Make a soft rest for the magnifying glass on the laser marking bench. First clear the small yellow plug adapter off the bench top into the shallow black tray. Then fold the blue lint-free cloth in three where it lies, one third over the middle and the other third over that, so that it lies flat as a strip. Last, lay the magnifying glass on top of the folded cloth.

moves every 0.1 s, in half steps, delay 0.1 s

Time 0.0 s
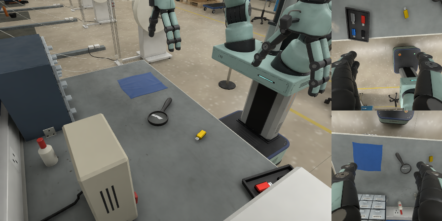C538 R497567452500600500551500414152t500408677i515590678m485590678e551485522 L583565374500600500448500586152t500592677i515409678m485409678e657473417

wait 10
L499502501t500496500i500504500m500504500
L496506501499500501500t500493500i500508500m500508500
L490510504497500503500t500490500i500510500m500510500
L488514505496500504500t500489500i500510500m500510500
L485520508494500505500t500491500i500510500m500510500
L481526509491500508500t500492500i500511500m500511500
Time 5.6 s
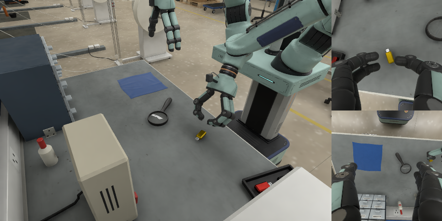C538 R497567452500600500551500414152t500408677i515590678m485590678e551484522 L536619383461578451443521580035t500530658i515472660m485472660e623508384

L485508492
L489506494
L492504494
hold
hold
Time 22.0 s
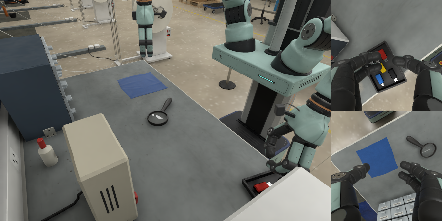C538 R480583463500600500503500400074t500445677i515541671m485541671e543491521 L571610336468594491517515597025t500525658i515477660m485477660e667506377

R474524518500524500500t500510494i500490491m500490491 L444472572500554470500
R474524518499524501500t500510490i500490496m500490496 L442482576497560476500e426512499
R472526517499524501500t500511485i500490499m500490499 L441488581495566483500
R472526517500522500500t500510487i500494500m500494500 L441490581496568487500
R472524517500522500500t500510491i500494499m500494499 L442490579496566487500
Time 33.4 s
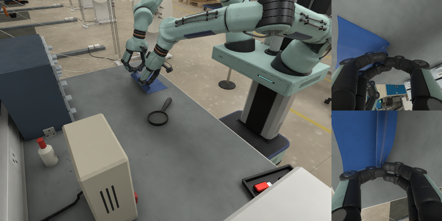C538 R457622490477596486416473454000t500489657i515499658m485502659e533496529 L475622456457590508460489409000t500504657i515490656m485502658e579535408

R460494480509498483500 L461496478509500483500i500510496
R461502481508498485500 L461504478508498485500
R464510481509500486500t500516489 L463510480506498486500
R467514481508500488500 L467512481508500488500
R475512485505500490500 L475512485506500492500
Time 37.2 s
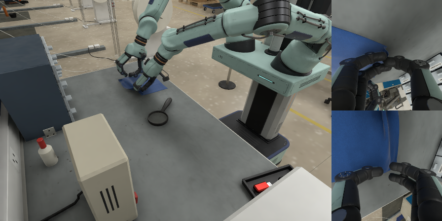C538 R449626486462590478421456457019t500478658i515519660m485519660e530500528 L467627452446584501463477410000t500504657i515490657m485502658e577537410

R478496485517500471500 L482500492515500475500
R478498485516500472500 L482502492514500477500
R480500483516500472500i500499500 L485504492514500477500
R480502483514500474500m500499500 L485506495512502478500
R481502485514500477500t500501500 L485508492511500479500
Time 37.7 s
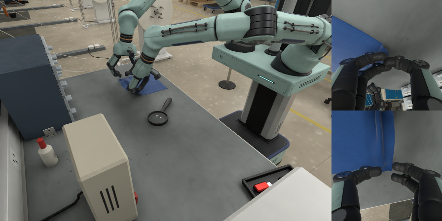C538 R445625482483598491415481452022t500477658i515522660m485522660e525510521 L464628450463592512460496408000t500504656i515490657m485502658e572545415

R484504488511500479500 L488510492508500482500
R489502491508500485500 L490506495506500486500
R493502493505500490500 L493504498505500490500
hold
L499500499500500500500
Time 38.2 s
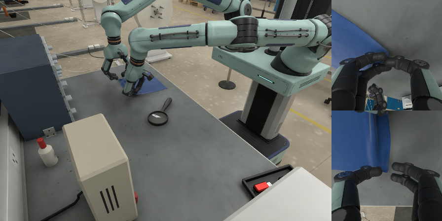C538 R441626479499600500413499451021t500478658i515521660m485521660e518527515 L461630449477595520460510409000t500504656i515490657m485502658e565555428

R501498499500500500500
R501498499
hold
hold
R499504501
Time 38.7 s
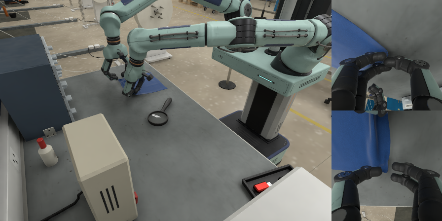C538 R441626479500600500413500451021t500478658i515521660m485521660e518528514 L461630449477595520460510409000t500504656i515490657m485502658e565555428

R499512501
R497522503
R497526503500502500500
R497526503
R500524503
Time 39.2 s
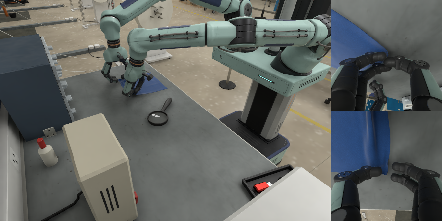C538 R441630480500600500413500451021t500478658i515521660m485521660e517530514 L461630449477595520460510409000t500504656i515490657m485502658e565555428

R500516503500500500500
R500510500
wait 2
Ri500499500m500499500
R501506501t500504500i500495500m500496500
R503508503m500495500
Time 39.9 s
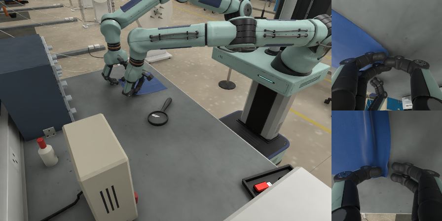C538 R441633480500600500413500452020t500478658i515520660m485520660e517532514 L461630449477595520460510409000t500504656i515490657m485502658e565555428

R506508503t500500501
R506506503t500498501i500495501m500496501
R507506505m500496501
R510508505i500495500m500495500
R510508505i500495500m500495500 L501500501
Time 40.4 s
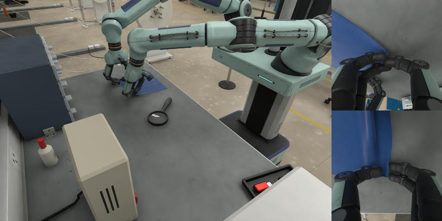C538 R442633480499600500413499451013t500479658i515514660m485515660e517530515 L461630449477595520460510409000t500504656i515490657m485502658e565555428

R510508505i500495500m500495500
R510508505i500495500m500495500
R510510505i500495500m500495500
Ri500495500m500495500
R507508505i500495500m500495500
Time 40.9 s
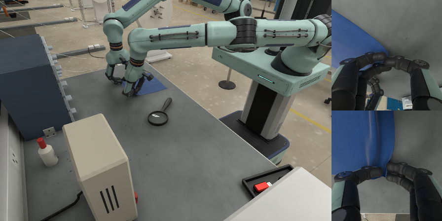C538 R443633481499600500413499451006t500480657i515508660m485508660e518528515 L461630449477595520460510409000t500504656i515490657m485502658e565555428

Ri500495500
R506510503t500503500i500499499m500499499
Rt500511496i500494496m500494496
Rt500517492i500490493m500489493
Rt500517491i500488493m500488493
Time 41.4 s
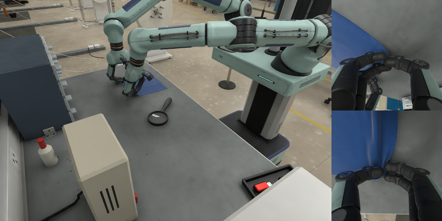C538 R444634482500600500413500451000t500486655i515502657m485502657e518528515 L461630449477595520460510409000t500504656i515490657m485502658e565555428

R500504500t500514493i500489494m500489494
Rt500514493
Ri500488494m500489494
Rm500488494
hold
Rt500515492
Ri500487493
Rm500488493
hold
hold
Rt500516491
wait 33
R500506500 L500500500
R500502500 L500496500
R499496499 L500492500499500501500
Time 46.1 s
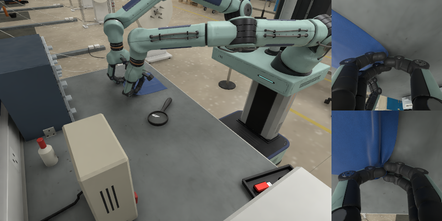C538 R444633482500600500413500451000t500487657i515502658m485502658e518528515 L461630449477595520460510409000t500504656i515490657m485502658e565555428

R499486499500500503500m500487492 L501484501497500503500
R497476497498500504500 L503478503498500504500
R497468497497500506500t500516490 L504476502495500507500
R499470499497500506500 L506480503495500510500
R503474500495500510500 L510488505492500515500
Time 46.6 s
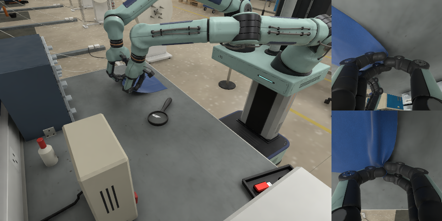C538 R443629481497600499413497451000t500487657i515502659m485502659e519524516 L461626449474595518460506409000t500504656i515490657m485502658e567550425

R507484502492500515500 L514494506491500519500
R512492505489500521500 L518500508488500522500e529466452
R517498509486500523500 L518502511489500524500
R521504511486500526500 L518506511489500524500
R522508512484500528500 L518510511489500524500
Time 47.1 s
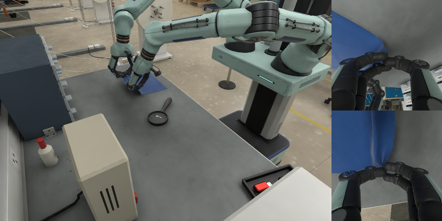C538 R445625482483598491414481452000t500487657i515502659m485502659e525511521 L464624451458590509460490409000t500504656i515490657m485502658e574541413

R524512511484500528500 L518512511486500523500
R522516512484500528500 L519514509486500523500
R518516511487500525500 L518512511491500519500
R514512509492500518500 L514510506494500514500
R508506503495500510500 L508504503497500508500
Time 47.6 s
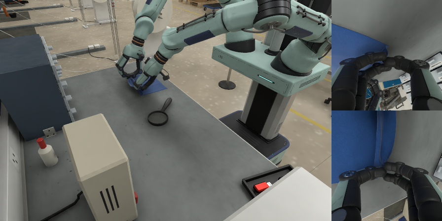C538 R450629485460589478422455457000t500488657i515502659m485502659e530501527 L469627454441580499464472411000t500504656i515490657m485502658e578532412

L504502502498500504500
hold
hold
hold
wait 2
R500502500499500501500
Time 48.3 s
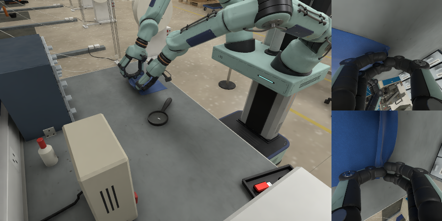C538 R451629485457587476424451458000t500488657i515502659m485502659e531500528 L470628454437578498465469412000t500504656i515490657m485502658e578531412

hold
hold
hold
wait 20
R501500501 L501500501497504500500
R504500502 L501500501494510497500
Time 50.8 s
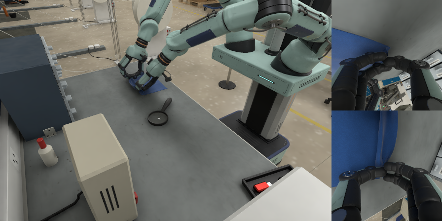C538 R451629485457587476424450458000t500488657i515502659m485501659e530500528 L470628454437578498465469412000t500504656i515490657m485502658e578531412

R508498503 L504498504489518494500
R511496506 L505498506485524492500
R512496508 L507498507482530492500
R512496508i500486491 L508498506481532491500
R514496506 L507498505481532491500
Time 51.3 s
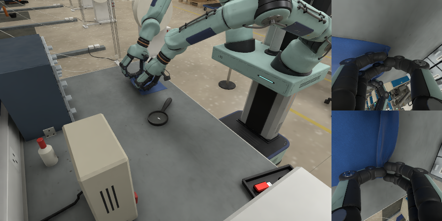C538 R453629486456587476424450458000t500488657i515502659m485501659e531498529 L471628455441581500449463423000t500504656i515490657m485502658e578529414

R514496506 L507498507481530491500e495500507
R514498506 L508500506481530491500
R514500506 L508502506481532491500
R514502506 L508502506481532491500
R514502509 L510502508481532491500
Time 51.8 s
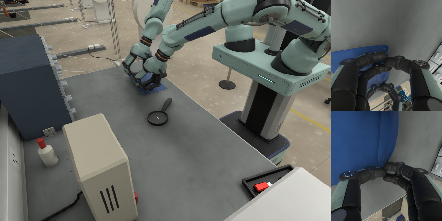C538 R456628488456586475424450458000t500488657i515502659m485501659e533496530 L473628457449586501426457448000t500504656i515490657m485502658e577528416

R512502508501500499500 L511502506479532489500
R512502508 L511502506479532492500
R511502506502500496500 L512504508481530491500
R511504506 L512506508482528492500
R510504505 L510504508486522494500
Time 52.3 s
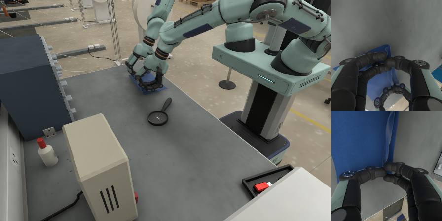C538 R460629490458588476423452458000t500488657i515502659m485501659e534495531 L476629459457590498411458483000t500504656i515490657m485502658e575527420

R507502505501500499500 L507504505490514495500
hold
hold
hold
hold
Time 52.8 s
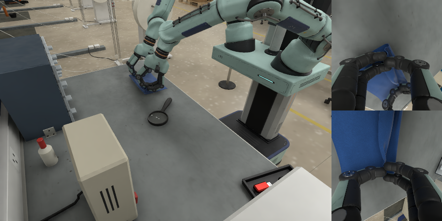C538 R461629491459588477423453457000t500488657i515502659m485501659e534495531 L477629460460591497409459493000t500504656i515490657m485502658e575527422

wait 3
R503500500 L503500500
R503500500501500499500 L506500500
R506500503 L508500503
R508502503502500496500 L512500505
R508502503 L514502506
R506500503503500497500 L512500505
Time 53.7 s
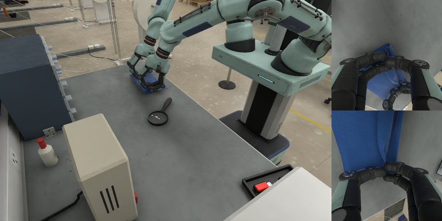C538 R462630492460589478422454457000t500488657i515502659m485501659e535494530 L479630460460591497409459493000t500504656i515490657m485502658e575526422

R506500503 L508500503e503502492
R504500502501500499500 L507500502e502506490
Le502502496
hold
hold
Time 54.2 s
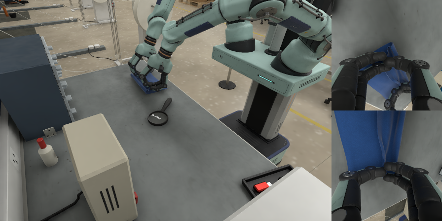C538 R463630492461590479421456456000t500488657i515502659m485501659e535494530 L481630461460591497409459493000t500504656i515490657m485502658e576526420

hold
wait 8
R499500499 L497500500
R496498498500500497500 L494498497
R492498497502498496500 L490498495
R488496495502498496500 L489496494503502500500
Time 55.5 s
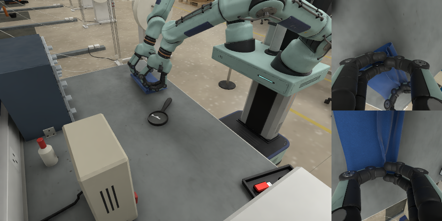C538 R462629492463590479421457456000t500488657i515502659m485501659e535494530 L480630460459591497409459493000t500504656i515490657m485502658e576526421

R488498492502500496500 L488498492
R488500492502500496500 L486500491
R489504494502500496500 L486504494
R488506495502500496500 L489506494
R492506497502500496500 L490506492
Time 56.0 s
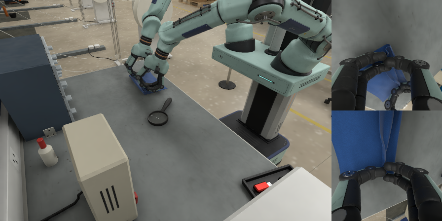C538 R460630490466592481420461455000t500488657i515502659m485501659e533496530 L477630459460591498409460493000t500504656i515490657m485502658e575528420

R494504497 L493504495
hold
hold
R501500501506500489500m500488492 L503500500501490489500
R506498503512500478500t500510494i500494495m500495496 L508498500504480478500t500494494i500505497m500502496
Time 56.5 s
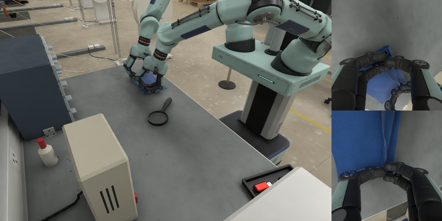C538 R459631490468593482419463455000t500488657i515502659m485501659e532498529 L476630458460592498408460493000t500504656i515490657m485502658e574529420

R508498503514500474500t500499499i500508499m500509500 L511500503507476472500t500507500i500496501m500489501
R510500505514500474500t500491501i500517500m500518501 L511500503506476471500t500517502i500490502m500484501
R511502506514500474500t500489502i500518501m500520502 L512500505506476471500t500519504i500489503
R512504508514500474500i500514502m500516502 L512504508506478471500t500516503m500485503
R514502506514500474500t500496501i500506501m500506501 L515504508506478471500t500506501m500490502
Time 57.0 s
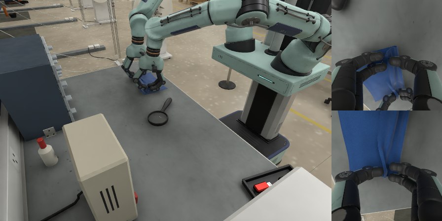C538 R462631492490599494413489452015t500480658i515518659m485518660e529502525 L480631459485599498405485471012t500519658i515481659m485488658e569534428

R517500507515500475500 L517502509504478472500t500501500i500499500
R517500509509500483500 L518500508502486482500
R521500511 L521500508
R522498512 L522500504
R524498511 L524500505
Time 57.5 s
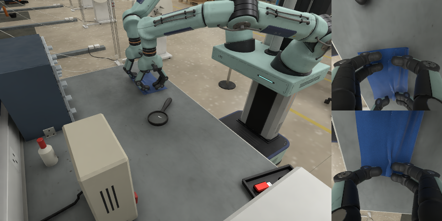C538 R467631495505600502413505451021t500478659i515521660m485521660e527506523 L485631461502600500409501459020t500522659i515479660m485480660e566539435

R521500511 L521500505
R521500511 L521500505
R519498509 L521498505
R519496509 L521496505
R518492511 L520492504
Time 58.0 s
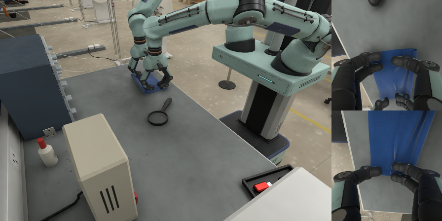C538 R473631498505600502413505451021t500478659i515521660m485521660e530502525 L491631463501600500409501459020t500522659i515479660m485480660e568534431

R517488509 L517488504
R511490506 L514488504
R506492503 L508488503500498500500
R507490505 L511488506500496500500e506492492
R511488506 L517486509500494500500
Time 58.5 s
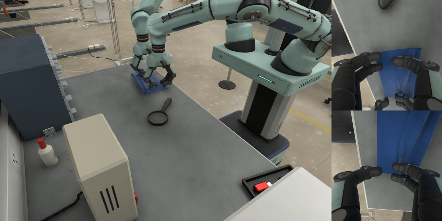C538 R475628499505600502413505451021t500478659i515521660m485521660e532499527 L494628464501600500409501458020t500522659i515479660m485480660e570530429

R517484509500500503500 L522484510500488500500
R521484511498500504500 L525484513499484501500
R522486510498500504500 L524490511500484503500
R519492509498500504500 L519494509500486503500
R514496506498500504500 L514498506500488500500
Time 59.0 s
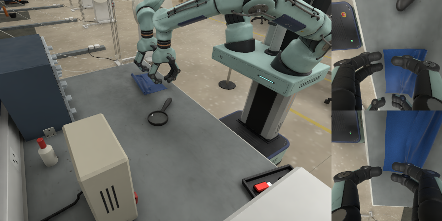C538 R480625502502600501413502451021t500478659i515521660m485521660e536494529 L499625467499600500415499448020t500522659i515479660m485480660e573526428

R510498505 L508498506500492500500
R506500503499502501500
hold
R500500500500500500500
hold
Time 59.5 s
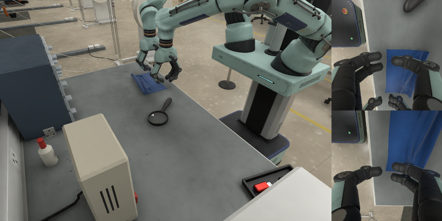C538 R481625503500600500412500452021t500478659i515521660m485521660e538492531 L501625468499600499417499444020t500522659i515479660m485480660e574524427

hold
R495502494502502496500 L500506500
R485504484505502490500 L500514500
R475506469509504483500 L497526500501500499500
R465508459511504479500 L496532498
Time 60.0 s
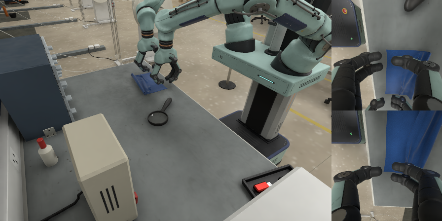C538 R479625500504600502412505453021t500478659i515521660m485521660e536494529 L501627468499600499417499444020t500522659i515479660m485480660e574525427

R462514458512504478500 L499530499
R465518464511504482500 L500524500
R469518472508504488500 L500516500
R473514479505502493500 L500510500
R475510485500500497500 L500506500
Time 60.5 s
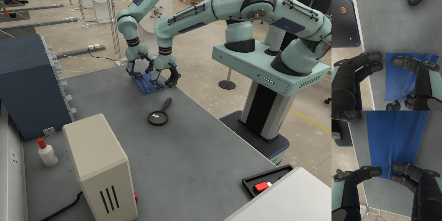C538 R470629491521597512413524458021t500478659i515521660m485521660e524515516 L500633467500600500417500444020t500522658i515479660m485480660e572529427

R475506487
R475502490499500501500
R474500489500500503500
R475500487498500504500
R475502487 Lt500501501
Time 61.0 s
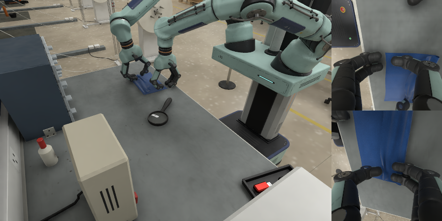C538 R465630488520597511413523457021t500478659i515521660m485521660e522520514 L500633467500600500417500444020t500522658i515479660m485480660e572529427

R475500487 Li500500501
R476498489498500504500
R481488491495500507500 Lt500501502
R488480495495500510500 Lm500499501
R504474507494498511500
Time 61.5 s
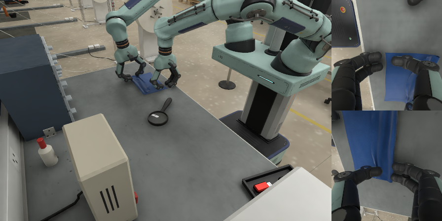C538 R459628485517598509412519457021t500478659i515521660m485521660e520524513 L500633467500600500417500444020t500522658i515480660m485480660e572529427

R522474521494496514500
R539480535491496514500
R552488539492496512500
R557492543494496511500
R561496544495496510500e543432536 Lm500500499
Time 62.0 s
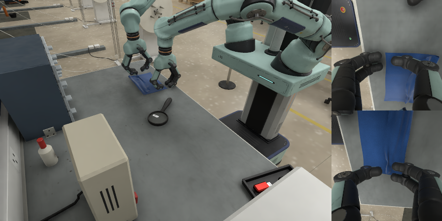C538 R467624492505600503412505453021t500478659i515521660m485521660e528506522 L500633467500600500417500444020t500522658i515479660m485479660e572529427

R560500543495498507500e538446530
R555506537498498504500e528460526
R544508528e519476518 Lm500500501
R530508519e511486509 Lm500500501
R517504509 Lt500502502
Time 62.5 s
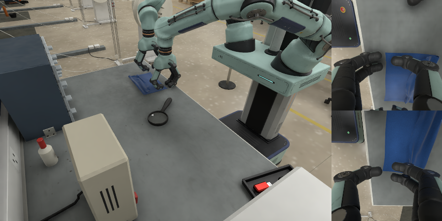C538 R481624502500600500413500451021t500478659i515521660m485521660e537493530 L500633467500600500417500444020t500522659i515480660m485479660e572529427

hold
hold
hold
R500506500
R499512501
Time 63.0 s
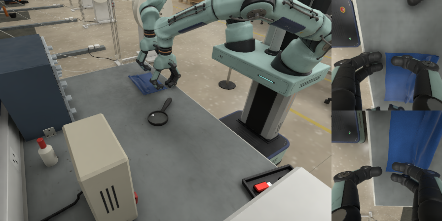C538 R482625502500600500413500451021t500478659i515521660m485521660e537492530 L500633467499600500417500444020t500522659i515480660m485479660e572529427

R497520500
R496524498
R499524499 Li500499500
R500522500
R500520500
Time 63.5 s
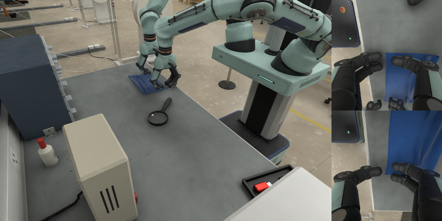C538 R481630502500600500413500451021t500478659i515521660m485521660e535495529 L500633467499600500417500444020t500522659i515480660m485479660e572529427

R499516501
R500512500 Li500501500
R500508500 Li500501500
hold
Ri500500501 L500506500500500497500
hold
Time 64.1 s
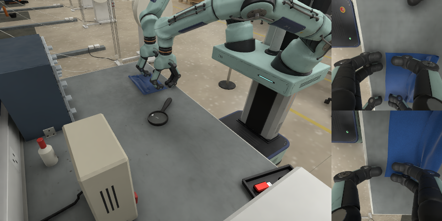C538 R481633502500600500413500451021t500478659i515520659m485520659e534496528 L500633467499600500417499444020t500522659i515480660m485479660e572529427

Rt500501500 Li500499500
hold
R500506500t500504500i500497501m500497501 Lt500498501i500504500m500504500
R499508499t500505500i500496501m500496501 L499508499t500496500i500505500m500505500
R496508498i500496501m500496501 L497508497t500496500i500505500m500505500
R496506498500500497500t500504501i500496501m500496501 L497508497t500496500i500505500m500505500
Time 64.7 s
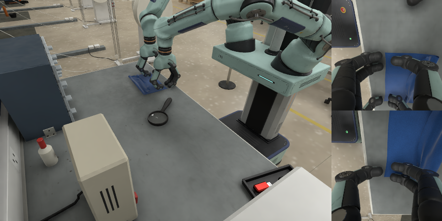C538 R481633502499600500413499451015t500481658i515518660m485518659e533496528 L500633467500600500417500444016t500520658i515482660m485482660e572529428

R497506497t500503501i500496501m500496501 L497508497t500502500i500505500m500505500
R497506497t500503500i500496501m500496501 L496506496i500505500m500505500
R496508498t500504500i500495501m500496501 L496506496i500505500m500505500
R496508498t500504499i500495500m500495500 L492508494i500505500m500505500
R496506498t500504500i500495500m500496501 L492508494i500505500m500505500
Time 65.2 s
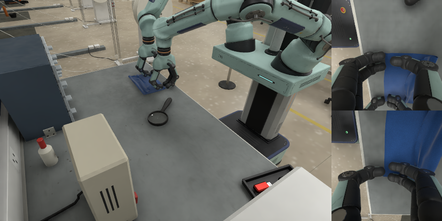C538 R479633501500600500413500451005t500485659i515512660m485512659e533497528 L499633467500600500417501444009t500520658i515488660m485488660e571530428

Rt500504500i500495500m500496501 L493506493i500505500m500505500
R499508499t500504500i500495500m500496501 L495506494i500505500m500505500
R499508499t500504500i500495501m500499501 L496508496i500505500m500504500
Rt500505500i500495500m500501500 Lm500504500
Lt500495500i500502499m500502499
